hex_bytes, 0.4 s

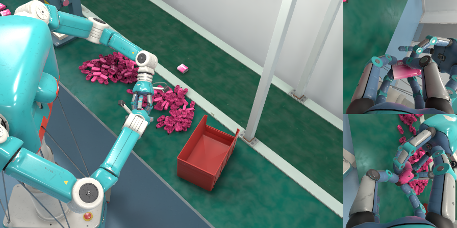R -78 1243 1004, 3 68 73, 100 1 -5, 10, tips 0 -12 114, 76 0 122, 0 11 114, -75 0 122. L -76 1255 1030, -7 54 -84, 68 -59 -44, 21, tips 0 16 121, 16 0 122, 0 -18 123, -19 0 122. Camera 1376, 3 77 63, 100 -3 0

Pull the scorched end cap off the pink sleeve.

7FC8207FE800800800FFF8008008008008008008008008008008008007EC7E2807800800800F44800800800800800800800800800800800800
